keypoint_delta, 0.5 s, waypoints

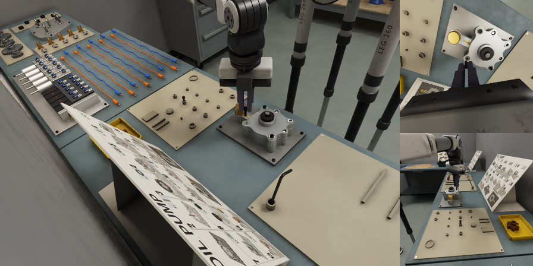R 60 419 494, 0 100 0, 98 0 -19, 8. Base. Camera 527, -9 71 70, 99 13 0

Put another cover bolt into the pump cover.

R502515499505500498496500503
